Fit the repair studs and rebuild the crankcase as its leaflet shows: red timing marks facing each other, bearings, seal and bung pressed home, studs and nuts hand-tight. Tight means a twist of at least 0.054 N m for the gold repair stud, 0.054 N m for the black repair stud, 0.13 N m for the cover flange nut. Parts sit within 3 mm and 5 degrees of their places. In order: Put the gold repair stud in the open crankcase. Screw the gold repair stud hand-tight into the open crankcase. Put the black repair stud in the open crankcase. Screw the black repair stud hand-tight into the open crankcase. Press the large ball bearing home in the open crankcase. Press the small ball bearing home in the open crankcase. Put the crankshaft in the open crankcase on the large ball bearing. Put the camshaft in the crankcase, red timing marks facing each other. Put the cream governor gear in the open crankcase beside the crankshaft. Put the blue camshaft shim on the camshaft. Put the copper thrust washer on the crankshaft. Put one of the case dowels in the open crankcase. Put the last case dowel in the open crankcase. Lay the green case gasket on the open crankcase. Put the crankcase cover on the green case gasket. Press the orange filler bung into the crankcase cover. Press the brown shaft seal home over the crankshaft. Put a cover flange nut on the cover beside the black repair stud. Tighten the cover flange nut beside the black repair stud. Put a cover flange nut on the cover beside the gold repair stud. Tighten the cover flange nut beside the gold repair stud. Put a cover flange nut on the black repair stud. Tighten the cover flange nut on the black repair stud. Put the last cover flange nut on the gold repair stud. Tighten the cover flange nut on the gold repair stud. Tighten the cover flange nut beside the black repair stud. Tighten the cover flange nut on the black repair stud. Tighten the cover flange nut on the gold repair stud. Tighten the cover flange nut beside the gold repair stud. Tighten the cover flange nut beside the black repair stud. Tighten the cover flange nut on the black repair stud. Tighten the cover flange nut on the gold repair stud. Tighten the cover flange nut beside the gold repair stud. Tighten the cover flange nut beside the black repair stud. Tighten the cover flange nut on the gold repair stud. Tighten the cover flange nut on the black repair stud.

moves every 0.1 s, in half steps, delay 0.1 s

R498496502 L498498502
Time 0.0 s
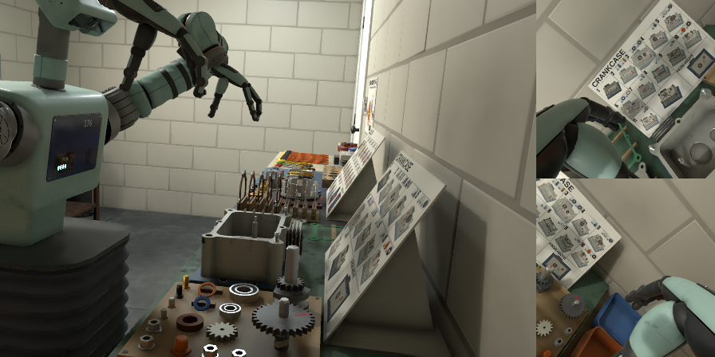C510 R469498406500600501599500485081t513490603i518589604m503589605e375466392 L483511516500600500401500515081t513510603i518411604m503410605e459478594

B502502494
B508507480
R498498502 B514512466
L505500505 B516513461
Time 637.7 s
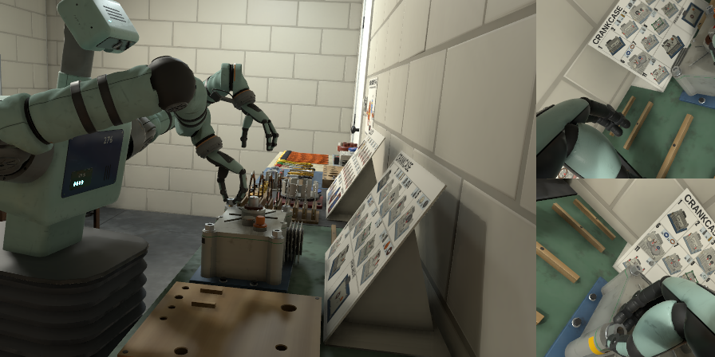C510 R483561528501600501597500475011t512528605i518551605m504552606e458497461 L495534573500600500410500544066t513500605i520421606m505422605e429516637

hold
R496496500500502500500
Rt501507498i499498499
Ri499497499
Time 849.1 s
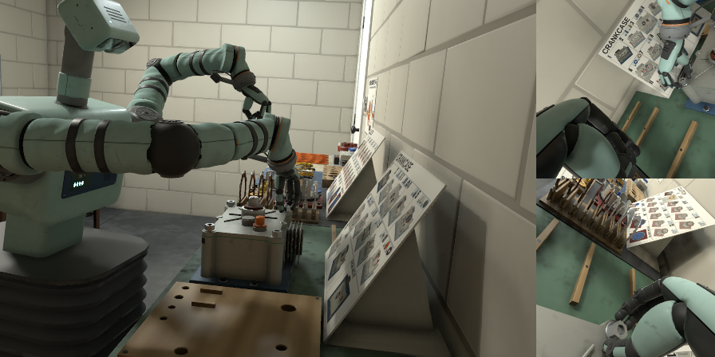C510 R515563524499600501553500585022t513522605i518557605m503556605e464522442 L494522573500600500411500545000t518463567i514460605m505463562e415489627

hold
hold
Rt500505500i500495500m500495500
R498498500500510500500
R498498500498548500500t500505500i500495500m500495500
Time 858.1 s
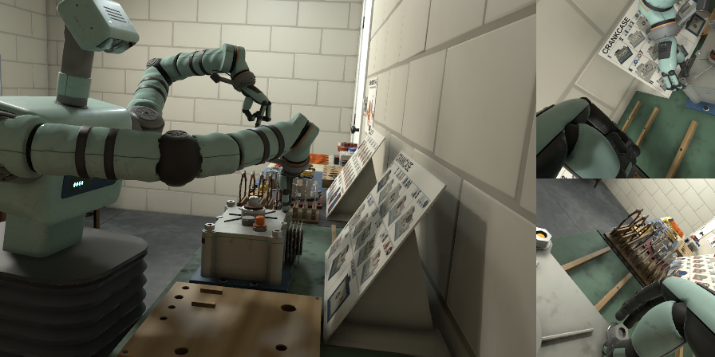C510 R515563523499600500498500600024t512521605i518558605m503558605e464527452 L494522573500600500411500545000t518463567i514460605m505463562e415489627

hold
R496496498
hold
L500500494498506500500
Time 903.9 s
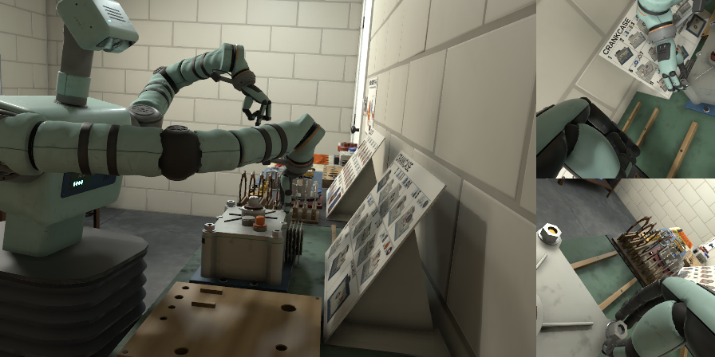C510 R515563523499600500490500600022t513522605i518557605m504557605e464525455 L494521572500600500410500545000t518463567i514460605m505463562e419495630

R498500498500588500500t500506499i500496500m500495500e503468424
R496500498500606500500t500506499i500496500m500495500
R494498500502602498500i500495500m500495500
R496498500504564498500t501504500i500495500m500500499
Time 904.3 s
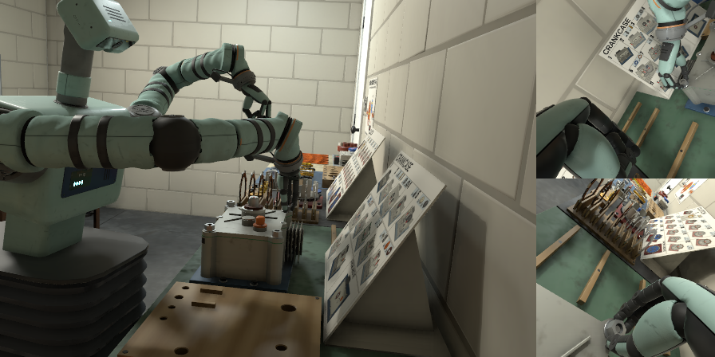C510 R516563523499600499546502589012t512528605i518553605m504551606e464518444 L494521572500600500410500544000t518463567i514460605m505463562e419495630

Rt501508497i499495498m500496498
Rt502524490i498486494m501489495
Rt504531484i498482491m501486494
Rt504533482i499481490m501486494
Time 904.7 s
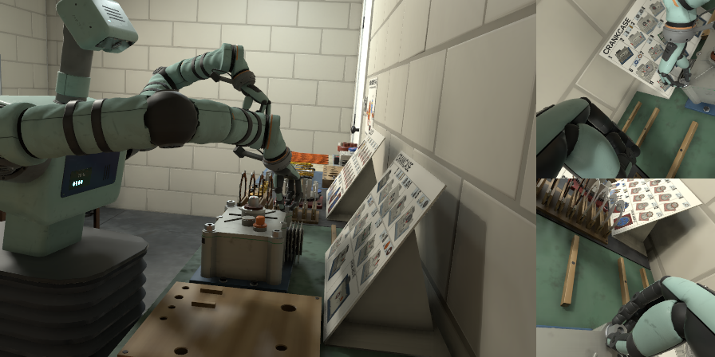C510 R515563524499600501568500573006t513530604i518547604m503550605e463511443 L494521573500600500410500544000t518463567i514460605m505463562e419495630

Rt504533481i498482491
Rt503521489i498493496m500489495
R502510494t502492504i501507504m500498499
R494498494t500473513i503514507m500507503
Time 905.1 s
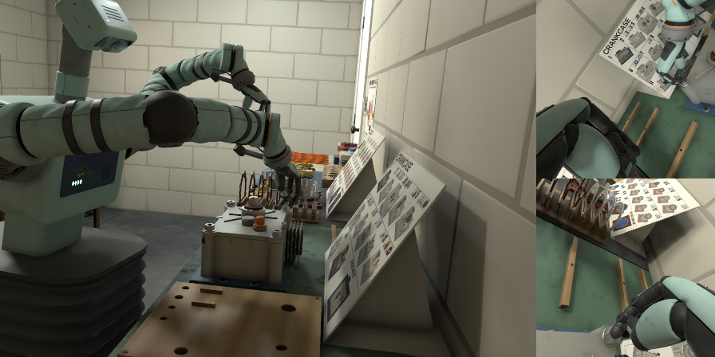C510 R516562524500600501568500573000t513558591i517531597m503544603e463511443 L494522573500600500410500544000t518463567i514460605m505463562e420495630

Rt500472513i503516508m500508503
Rt501477507i502515505m501508501
Rt502483504i500514503m501507500
Rt502485502i500512502
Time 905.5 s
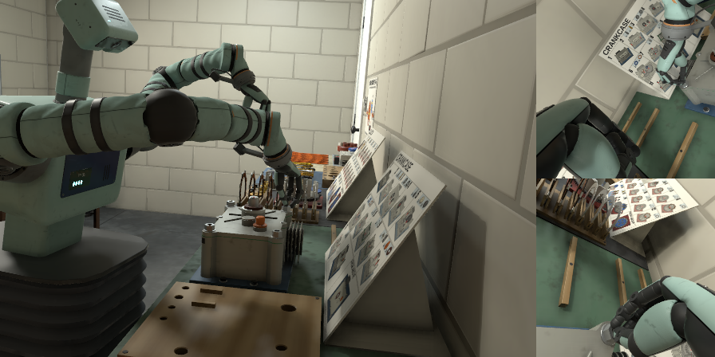C510 R515561523500600501569499573000t512536602i519545603m503552605e462510443 L494521572500600500410500545000t518463567i514460605m505463562e419495630

Ri499510502
Rt500497500i499504501
R496496496500494500500
R494496494500458500500
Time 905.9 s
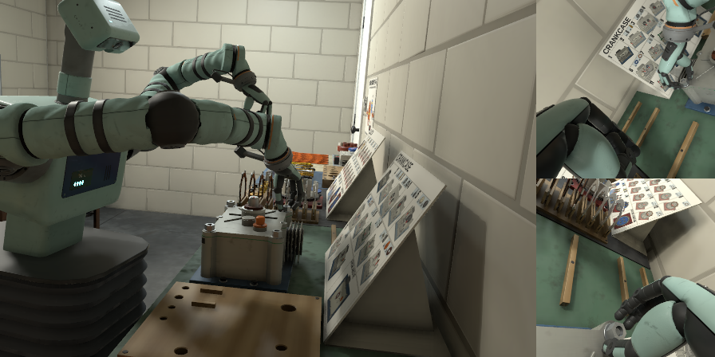C510 R516563524499600500568500573023t513522604i518557605m503557605e463511443 L495522573500600500410500544000t518463567i514460605m505463562e419495630

R496498494500418500500
R498500494500400500500
R500502496500404500500
R498502500502440500500
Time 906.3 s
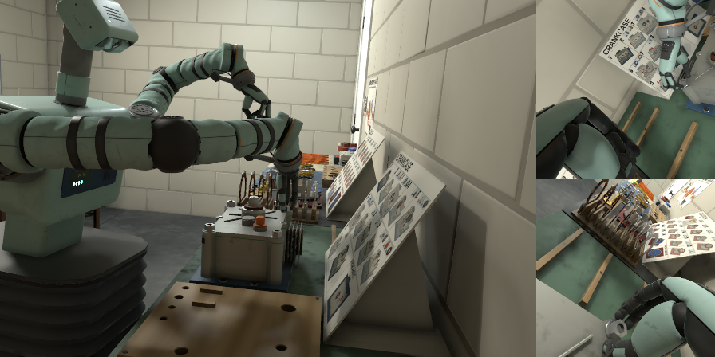C510 R515563523499600500523501597023t513522604i518557605m503557605e464522445 L494521572500600500410500544000t518463567i514460605m505463562e419495630

hold
hold
R496498496
R498498496500500498500
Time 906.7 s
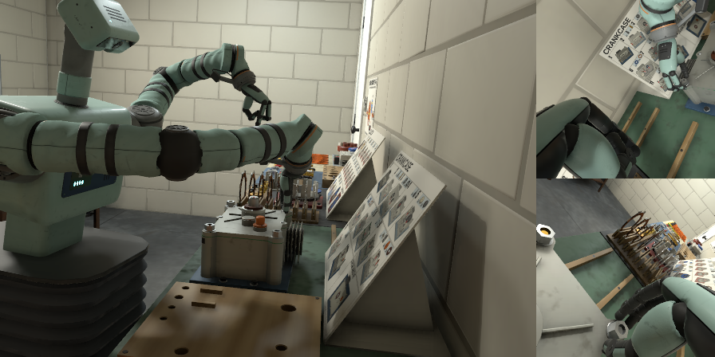C510 R515563523499600500497500600023t513522604i518557605m503557605e464525452 L494521573500600500410500544000t518463567i514460605m505463562e419495630

hold
R498496500
R498484496500502500500
R497470486500504500500
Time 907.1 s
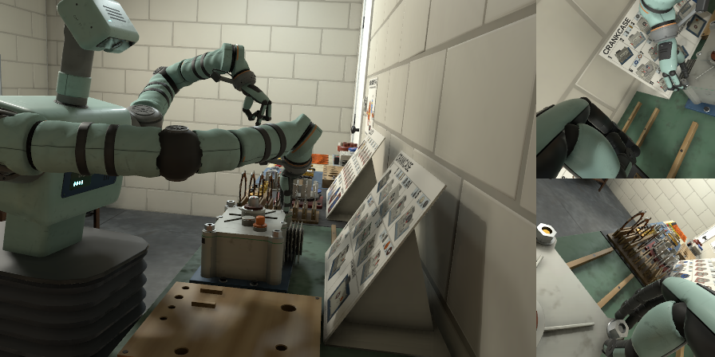C510 R515563523499600500497500600023t513522604i518557605m503557605e464525452 L494521572500600500410500544000t518463567i514460605m505463562e419495630

R493466454500514500500
R488474419500526500500
R485486395500534500500e484486377
R484494385500538502500e472484378
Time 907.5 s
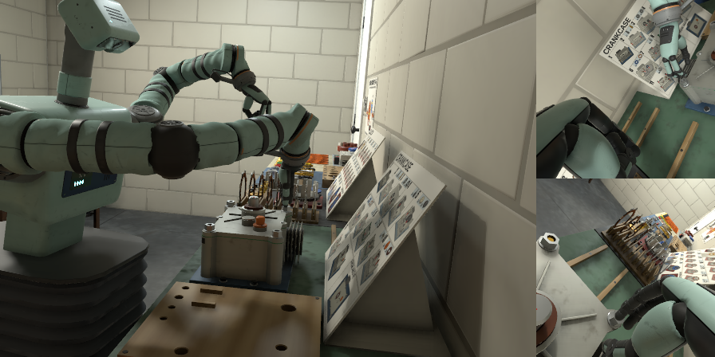C510 R514558514500600500508500600023t513522604i518557605m503557605e463522439 L494521573500600500410500545000t518463567i514460605m505463562e419495630

R484498383500538502500
R484498387500538502500
R485498393500536502500
R487502401500532502500
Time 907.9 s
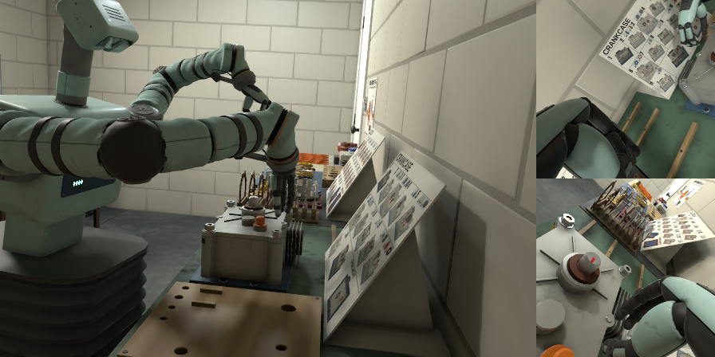C510 R511557488500600500536500593023t513522604i518557605m503557605e455519413 L494521572500600500410500544000t518463567i514460605m505463562e419495630

R491512426498524502500
R493522454498516502500
R497522478
R498518494500502500500
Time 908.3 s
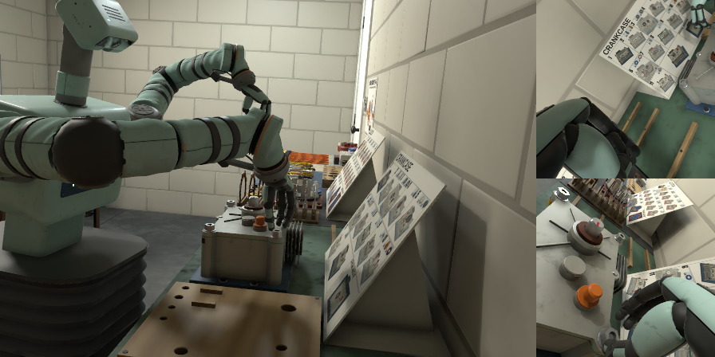C510 R509560472499600500553500585023t513522604i518557605m503557605e447519400 L494521572500600500410500544000t518463567i514460605m505463562e419495630

hold
R498500500
hold
hold
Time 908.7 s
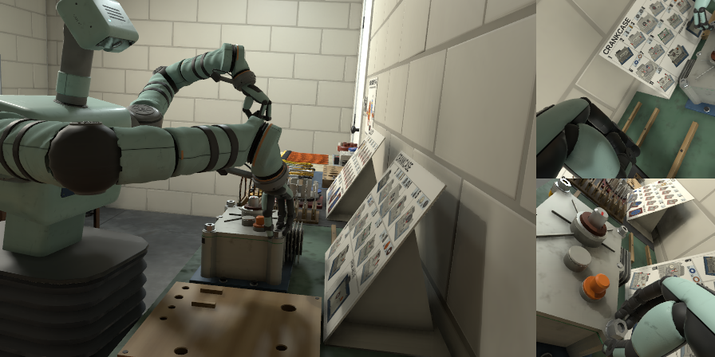C510 R509563472499600500554500584023t513522604i518557605m503557605e446521400 L494521572500600500410500544000t518463567i514460605m505463562e419495630

R498498500500466500500
R498498500500440500500
R498500500502458500500
R498498500500484500500
